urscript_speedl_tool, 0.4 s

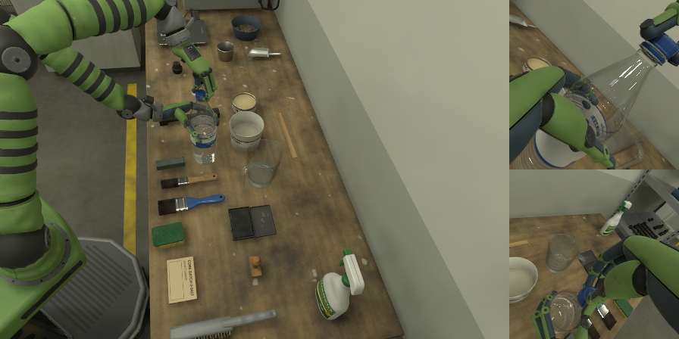R -109 683 746, 0 100 1, 71 1 -71, 26, tips 12 20 146, 24 62 144, 5 62 144. L -94 827 721, 79 34 -50, -54 0 -84, 82, tips 14 6 147, 23 -89 144, 6 -92 146. Camera 1002, 7 82 57, 100 -8 0

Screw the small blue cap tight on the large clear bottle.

speedl(in_tool([-0.001, 0.000, -0.001, 0.01, -0.01, 0.01]), a=5) # right
rq_move(231) # right
set_thumb([0.004, 0.001, 0.003]) # right
set_index([0.000, 0.000, 0.000]) # right
set_middle([0.000, 0.000, 0.000]) # right
speedl(in_tool([0.000, 0.000, 0.000, 0.00, 0.00, 0.00]), a=5) # left
rq_move(112) # left
set_thumb([0.000, 0.000, 0.000]) # left
set_index([0.000, 0.000, 0.000]) # left
set_middle([0.000, 0.000, 0.000]) # left
